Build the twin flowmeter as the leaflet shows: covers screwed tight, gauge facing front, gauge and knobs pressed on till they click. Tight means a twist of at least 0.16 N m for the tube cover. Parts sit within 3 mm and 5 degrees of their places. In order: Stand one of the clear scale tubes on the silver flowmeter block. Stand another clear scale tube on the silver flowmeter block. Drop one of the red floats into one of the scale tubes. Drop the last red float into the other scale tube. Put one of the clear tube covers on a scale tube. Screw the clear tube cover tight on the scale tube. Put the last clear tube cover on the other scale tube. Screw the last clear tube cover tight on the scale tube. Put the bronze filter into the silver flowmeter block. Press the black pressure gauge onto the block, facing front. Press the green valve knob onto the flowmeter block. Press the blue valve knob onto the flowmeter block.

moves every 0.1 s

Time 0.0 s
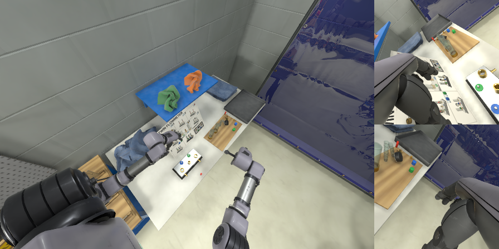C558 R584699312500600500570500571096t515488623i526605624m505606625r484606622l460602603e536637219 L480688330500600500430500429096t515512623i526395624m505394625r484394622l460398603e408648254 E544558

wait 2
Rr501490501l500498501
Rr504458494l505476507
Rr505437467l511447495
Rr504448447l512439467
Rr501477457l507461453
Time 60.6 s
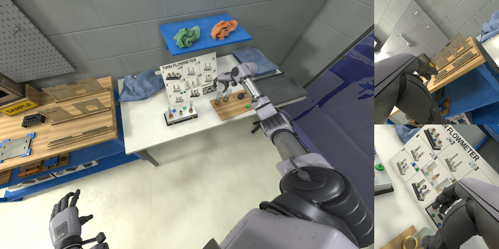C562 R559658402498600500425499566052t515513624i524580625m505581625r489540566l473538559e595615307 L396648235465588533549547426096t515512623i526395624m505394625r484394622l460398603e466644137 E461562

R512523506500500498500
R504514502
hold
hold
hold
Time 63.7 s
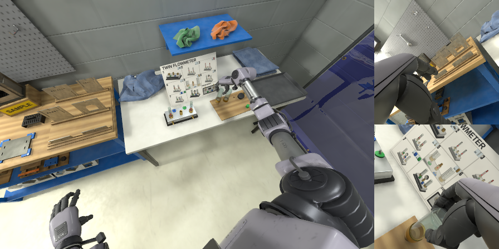C562 R561665402500600500424500566031t515525624i523570625m505571625r488543556l472540551e593616308 L396648235465588533549547426096t515512623i526395624m505394625r484394622l460398603e466644137 E461562

R477483489500492501500
R469476485500488500500
R466473484499486500500
R464472484499486500500
R465471484499486500500
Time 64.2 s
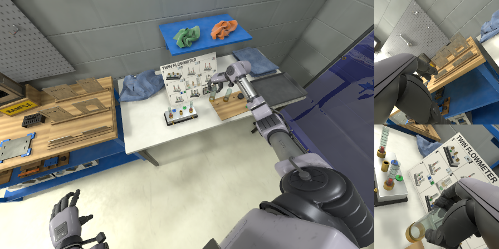C562 R545653394500600500412500548031t515525624i523570625m505571625r488543555l472540551e590617308 L396648235465588533549547426096t515512623i526395624m505394625r484394622l460398603e467644137 E461562

R466471483499486500500
R464470482499486501500
R463471482499486501500
R464472482499486500500
R464474483499486500500
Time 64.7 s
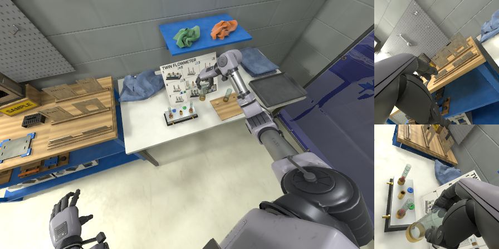C562 R526638384500600499403500524031t515525624i523570625m505571625r488543555l472540551e578617312 L396648235465588533549547426096t515512623i526395624m505394625r484394622l460398603e467644138 E461562

R465478483499487500500
R466484483499488500500
R474495486499491500500
R484507491500493500500
R493511496500496500500
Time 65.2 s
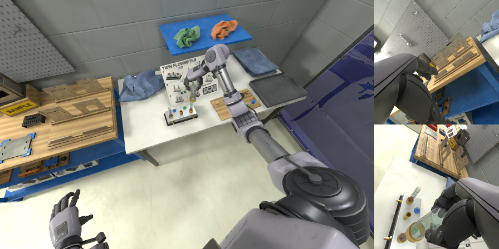C562 R511633377500600499400500504030t515525624i523570625m505571625r488543555l472540551e564618313 L396648235465588533549547426096t515512623i526395624m505394625r484394622l460398603e467644138 E461562

R498506499
R500501500
hold
hold
R499498500501500500500
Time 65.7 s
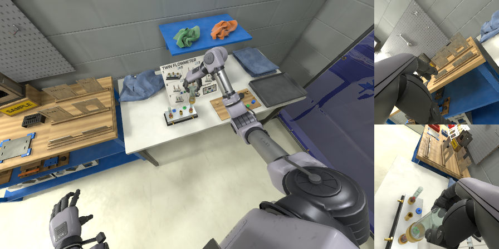C562 R510635376500600499400500503030t515525624i523570625m505571625r488543555l472540551e564619312 L396648235465588533549547426096t515512623i526395624m505394625r484394622l460398603e466644137 E461562

R497498500502500501500
hold
hold
R500499501
hold
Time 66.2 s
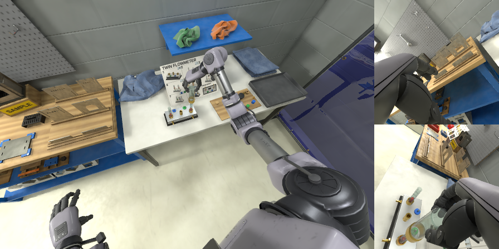C562 R509634376499600500400499503030t515525624i523570625m505571625r488543555l472540551e564619312 L396648235465588533549547426096t515512623i526395624m505394625r484394622l460398603e466644137 E461562

hold
hold
R500501500
R499503500499499500500
R500508500
R500512500500500500500
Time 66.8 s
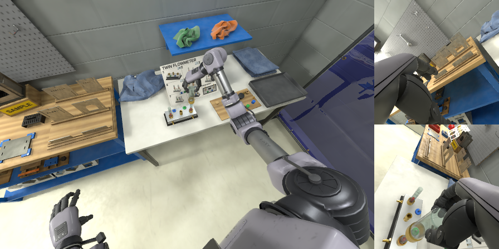C562 R509636376499600499400499502030t515525624i523570625m505571625r488543555l472540551e563619312 L396648235465588533549547426096t515512623i526395624m505394625r484394622l460398603e466644137 E461562

R501521500
R501529500
R500534500
R499533500
R499527500
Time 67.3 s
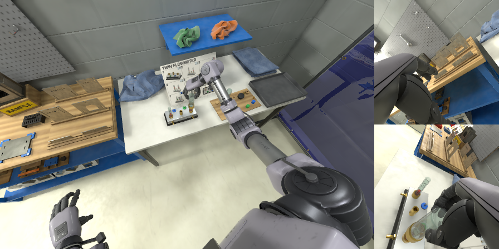C562 R509652376499600499400499502030t515525624i523570625m505571625r488543555l472540551e564624308 L396648235465588533549547426096t515512623i526395624m505394625r484394622l460398603e466644137 E461562

R500521500
R500515500
R500510500
R499508501
R499507500
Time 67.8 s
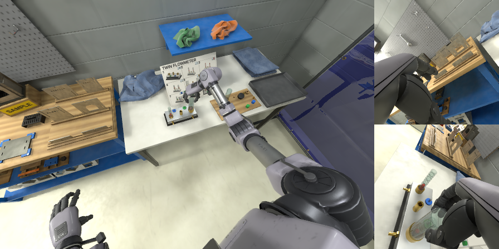C562 R509660377499600499400499502030t515525624i523570625m505571625r488543555l472540551e563626306 L396648235465588533549547426096t515512623i526395624m505394625r484394622l460398603e466644137 E461562

R500507500
R500506500
R499504501t502516496i499492498m500492497l500501500
R498501502
hold
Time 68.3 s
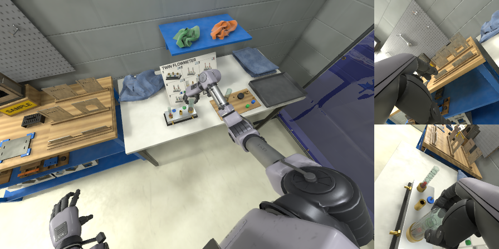C562 R509663377500600499400500502031t516524624i522569625m505569624r488543555l472540551e562626305 L396648235465588533549547426096t515512623i526395624m505394625r484394622l460398603e466644137 E461562

R498500501501500500500t501517496i500494499m500494498
Rt501519495i500493499
hold
R498500502500504500500
R498500502500522500500t500518495
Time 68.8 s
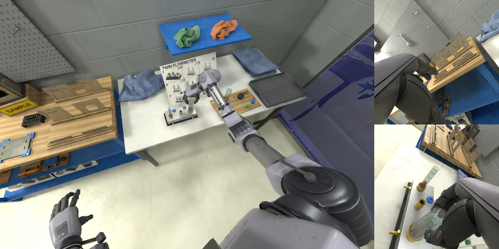C562 R509663377500600500400500504031t516524624i522569625m505569624r488543555l472540551e562627305 L396648235465588533549547426096t515512623i526395624m505394625r484394622l460398603e466644137 E461562

R498501501500542500500
R498501501500551500500t500517496
R498501501501553500500i500494499m500495499
R499501501501553500500t502516496i500495499
R499501501501552500500m500496499
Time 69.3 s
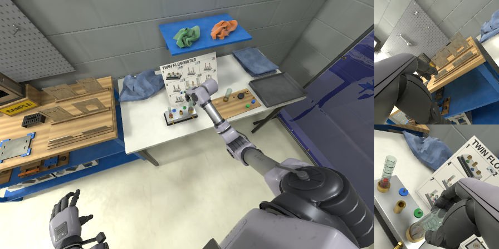C562 R509663377500600499441500580031t514523624i522568625m505569624r488543555l472540551e560639290 L396648235465588533549547426096t515512623i526395624m505394625r484394622l460398603e466644138 E461562

R499501501501554500500i500496499
R499501501500554499500t502515497
R499501501500553499500
R499500501500553499500t503517497i500495499
R500501501500552499500t503517496
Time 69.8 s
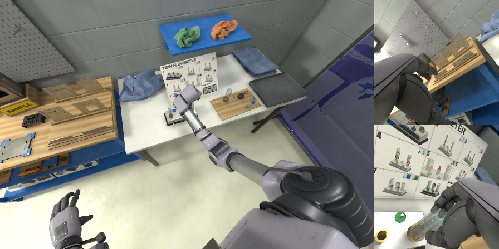C562 R509663377499600499536501593031t514523624i522569625m505570624r488543555l472540551e538638285 L396648235465588533549547426096t515512623i526395624m505394625r484394622l460398603e467644138 E461562

R500501501500553499500
R499501501500553499500t503515497
R499501500500553499500
R500501500500546499500
R500501501500539499500
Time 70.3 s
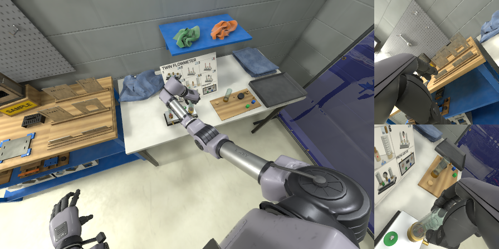C562 R509663377499600500597501525031t513525624i523570625m505571625r488543555l472540551e522619298 L396648235465588533549547426096t515512623i526395624m505394625r484394622l460398603e467644137 E461562

R500501500499534499500t503510498i500496499m500495499
R500501500499521500500t501503500i500499500m500498500
R500500500500509500500t500499500i500499500m500499500
Ri500501500m500500499
R499501500500497500500t500499500m500501500
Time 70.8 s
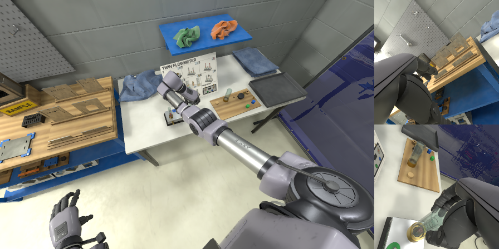C562 R509663377500600500600500492033t513523624i523571625m505572625r488543555l472540551e517604306 L396648235465588533549547426096t515512623i526395624m505394625r484394622l460398603e466644137 E461562

R499501500500485501500i500501500m500501500
R500500499500472501500t500497500i500503500m500503500
R501501498500465500500t500496500i500504500m500504500
R500500500500458499500m500503500
R500500500500452500500t501497500m500501500r500498504l500498503
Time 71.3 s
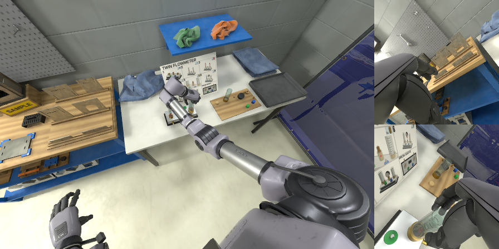C562 R509663377500600499590500544041t513520624i523575625m505577625r488543555l472540551e524624294 L396648235465588533549547426096t515512623i526395624m505394625r484394622l460398603e466644137 E461562

R501501499500449500500t502498500m500499500r500497506l500499504
R502501499501447500500r500498508l500499504
R501500500501448500500l500499505
R500499501501448501500r500500504
R500500501500448501500l500499504
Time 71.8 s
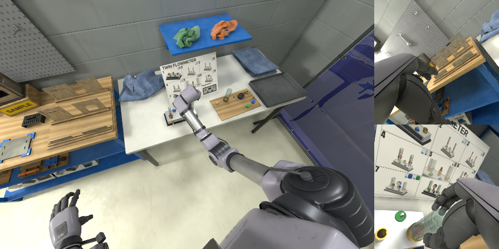C562 R509663377500600500514500599043t515518624i523576625m505576625r489540564l473538558e542639284 L396648235466588533549547426096t515512623i526395624m505394625r484394622l460398603e466644137 E461562

R500500501500447501500r500500502
R500500501500448501500
R500500500500449501500
R500500500499448501500
R501499501499448501500
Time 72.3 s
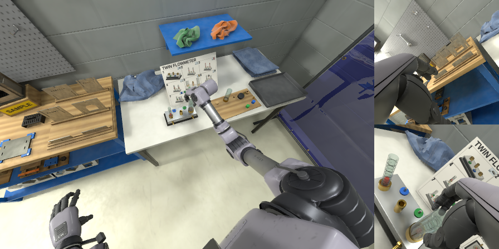C562 R509663377502600501424501566043t515518624i523576625m505576625r489540566l473538560e562637293 L396648235466588533549547426096t515512623i526395624m505394625r484394622l460398603e466644137 E461562

R501499501499448501500
R500499501498448501500t500502500i500498500m500499500
R500499501498448501500t500505500i500495500m500496500
R500498501499453501500m500496500
R500498499499469501500t500504500i500495500m500496500
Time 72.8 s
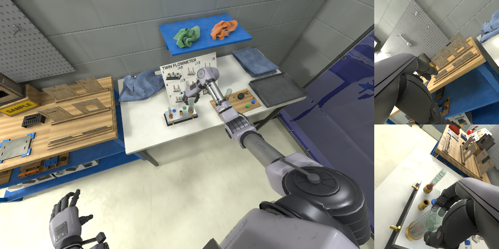C562 R509663377501600501403501476036t515521624i523572625m505572625r489540566l473538560e556621310 L396648235465588533549547426096t515512623i526395624m505394625r484394622l460398603e467644137 E461562

R499499499499488501500i500498500m500499500
R500500499499498500500t501514497i500494498m500495498r500500498l500500498
Rt502525493i499488497m500490497r500500497
Rt503530490i499485496m500488496l500500497
Rt503527491m500491497r500500497
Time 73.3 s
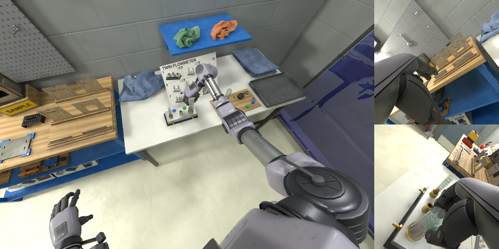C562 R509663377500600500406500466030t514524624i523570625m505567624r489540564l473538558e554618312 L396648235465588533549547426096t515512623i526395624m505394625r484394622l460398603e466644137 E461562

R499500500500504500500t503526492r500500497l500500498
R499500500500522500500t503523493i499486497m500492498l500500498
R500500500500542500500t503520495i499489498m500494499r500500497l500500498
R499500499500551500500t503517496i499491498m500496499l500500498
R499500499500553500500t503512497i499493498m500498499r500501497l500501498
